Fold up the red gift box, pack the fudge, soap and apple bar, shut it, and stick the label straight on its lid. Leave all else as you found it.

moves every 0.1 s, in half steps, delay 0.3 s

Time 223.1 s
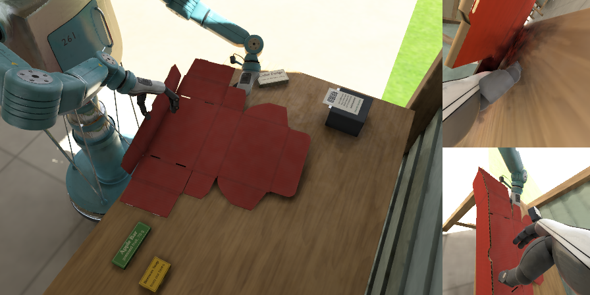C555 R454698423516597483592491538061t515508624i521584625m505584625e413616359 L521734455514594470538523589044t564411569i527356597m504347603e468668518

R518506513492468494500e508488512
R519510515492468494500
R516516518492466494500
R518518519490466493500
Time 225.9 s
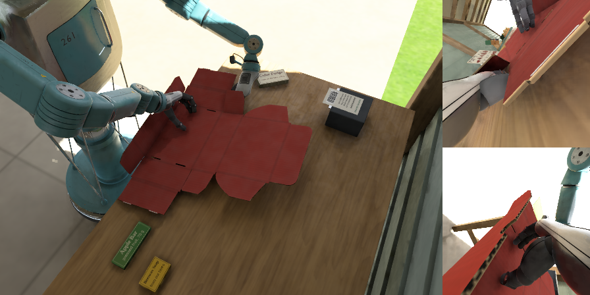C555 R471721436549586486534496594062t511507624i521583625m505585625e419634368 L521734455514594470538523590046t565415575i527359600m504350606e468668518

Rt512507500 L516494483491510487500
Rt507505500i501500500m500499500 L520494481488512483500
Rt505509500i500495500m500497500 L519492478488512483500t496502505m500500499
Rt504514500i500492500m500496500 L518492480489512482500t494504506
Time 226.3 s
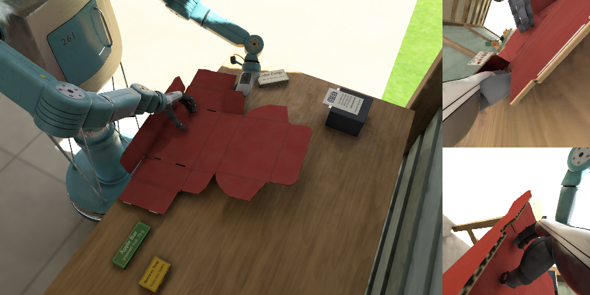C555 R471721436549586486534496594062t511507624i521584626m505585625e419634368 L522733454516593468541523588044t563414574i528360601m504350606e468668518

Rt504511500i501495500 L517492482488510479500t496506506m500498497
R502522496t505509501i501497500m499500500 L515494487488510479500t500507505m500497497
Rt506508501i502498500 L512494488488510479500t502508504
Rt506506501i502499500m500502500 L509492489488508479500t503509503
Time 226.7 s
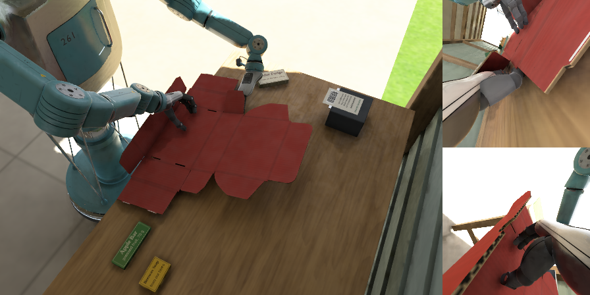C555 R471721436549586485535497594060t510507624i519583625m505582625e419634368 L526731450524588459553524582043t558414576i530361601m504353609e470665512

L507490490489510477500i498497497m499496496
Rt506505501i502500500 L506490492489510477500t503506503
Rm500501500 L504490491487510476500t502503503i499498498
Rt506504501i502501500 L502490490487512476500t500500503
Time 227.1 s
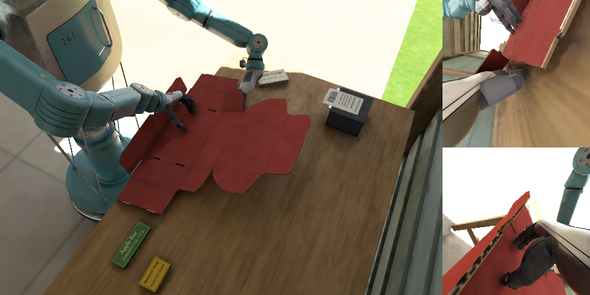C555 R471721436549586485535497594061t509507624i519582625m504582625e419634368 L528727449533580451562521576048t554419576i529359600m505353610e470665513

L500488491489512477500t499497503i500499499m498496495
Rt506505501 L495488491489512477500t497495503
Rt506507501i502500501 L495484491489512477500t497493502
Ri502499501m500499500 L495482491490512478500t500495500i501498497
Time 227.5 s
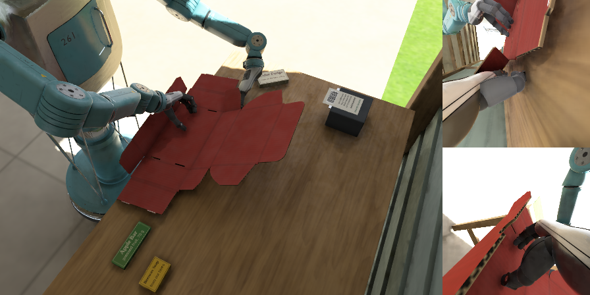C555 R471721436549586485535496594061t509506624i519582625m504583625e419634368 L530724447542570442570516569050t554420577i528358599m505353610e469667515

Rt506509500 L493480490490512478500t506498499
Ri501498500 L493480492492512479500t508501498
L490480493492512479500i501495495
Rt506508500i501499500 L492486494495508487500
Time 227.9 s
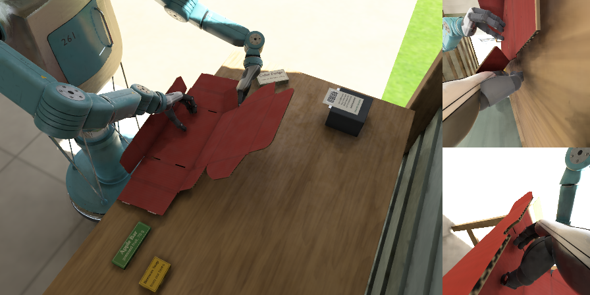C555 R471722436549586486534496594061t510507624i520582625m504583625e419635368 L530720446548558434577507563041t553414579i528361601m504355612e467670518

Rt506506501m500501500 Lt502501500i500496495
Ri502500501 Li498498497
Rt505505501 Lm499494494
Li498496495m499495495
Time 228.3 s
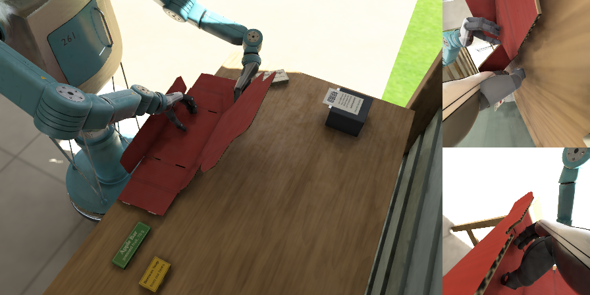C555 R471722436549586486534496594061t510507624i519583625m504583625e418635368 L529716444551549429582499558044t560415578i530359600m504354611e465672520

Rt505504500
Rt505505500 L495500497499500502500i498496496
Lm499499499
L495498496499502502500
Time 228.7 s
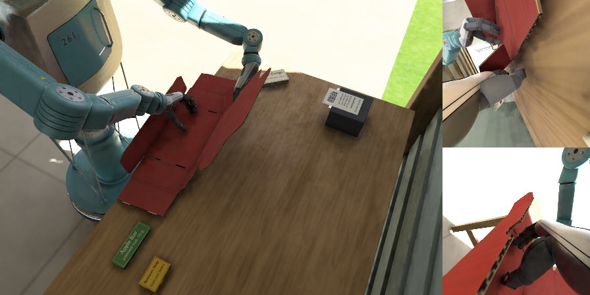C555 R471722436549586487534495594061t510507624i520582625m504583625e418635368 L529716444551548429582499558045t561416578i530360600m504351608e465672520

Rt505505501i501501500 L494490493496506498500t499500500m500499498
Rt505504501 L493482490494510493500m500498498
L492478488495512491500t499500499
Ri502502500 L490478489495510491500i497497496
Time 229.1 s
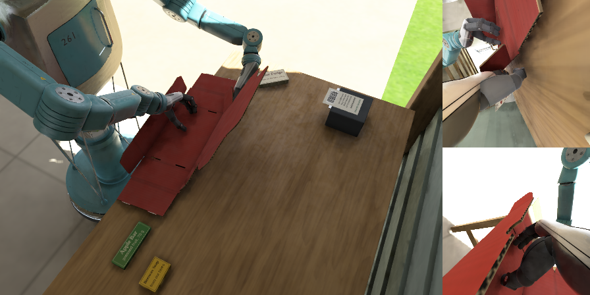C555 R471722436549586487534495594061t510506623i520582625m504583625e418635367 L529715444551547428582498557046t561416578i530359599m504351608e465672521

L485482495496510489500t499500499
Rm500501500 L480486500497510488500
L478490501498512490500
L476494500500514496500t501500501
